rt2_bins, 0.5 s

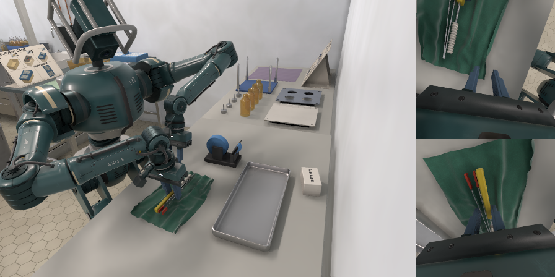R 432 -76 914, -4 19 -98, -98 -21 0, 23. L 323 34 917, 6 -24 -97, -96 -27 0, 28. Base. Camera 933 -485 1440, -57 67 -48, 77 63 -5

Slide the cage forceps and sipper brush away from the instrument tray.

0 125 127 119 128 128 128 214 128 128 128 128 128 128 189 128 128 128
